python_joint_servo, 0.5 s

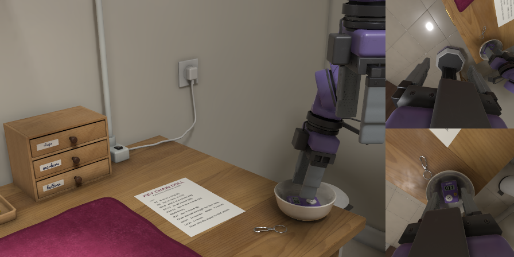R joints 140 20 28 117 -55 -43 73, 477 -149 66, 21 1 -98, 5 -100 0, 54. L joints 152 17 45 94 -4 -93 73, 470 90 288, 0 0 -100, 0 -100 0, 94. Torso joints 637. Camera 668 645 478, 4 -94 -34, -100 -4 -1
right.servo_j([2.452, 0.351, 0.488, 2.050, -0.953, -0.745, 1.267])
right.gripper.move(0.054)
left.servo_j([2.650, 0.303, 0.779, 1.637, -0.072, -1.629, 1.269])
left.gripper.move(0.094)
torso.move(0.637)

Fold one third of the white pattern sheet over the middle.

right.servo_j([2.143, 0.462, 0.744, 1.560, -0.750, -1.078, 0.532])
right.gripper.move(0.060)
left.servo_j([2.653, 0.304, 0.779, 1.638, -0.070, -1.631, 1.270])
